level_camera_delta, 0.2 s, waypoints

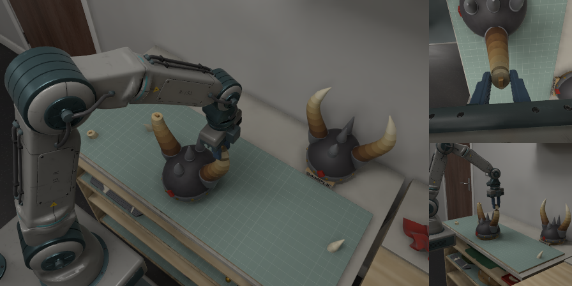R 33 771 556, 4 100 3, 58 -5 82, 29. Base. Camera 1042, 1 80 60, 100 -2 0

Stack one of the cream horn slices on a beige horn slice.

R499506500500500500489 B500500500
